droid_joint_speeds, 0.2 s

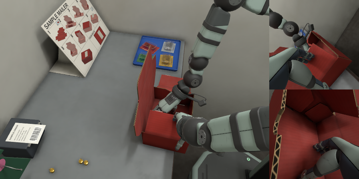R joints 105 -10 17 98 -3 27 -36, 482 -6 773, 8 -7 -99, 73 68 1, 74, tips 11 -3 105, 17 82 106, 3 83 105, -11 86 102. L joints 127 29 11 116 -13 -12 -110, 433 143 894, 20 -1 -98, 3 100 0, 81, tips 13 10 103, 17 -87 105, 4 -90 105, -11 -90 102. Torso joints 748. Base. Camera 508 538 1504, 13 -67 -73, -98 -21 2

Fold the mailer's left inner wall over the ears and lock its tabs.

[0.00, 0.00, 0.00, 0.00, 0.00, 0.00, 0.00, 0.06, 0.004, -0.004, -0.006, 0.000, 0.000, 0.000, 0.000, 0.000, 0.000, 0.000, 0.000, 0.000, -0.17, -0.08, 0.08, -0.03, -0.03, 0.14, 0.01, 0.00, 0.000, 0.000, 0.000, -0.001, -0.004, -0.005, 0.000, 0.000, 0.000, 0.000, 0.000, 0.000, 0.000, 0.000, 0.000, 0.00]
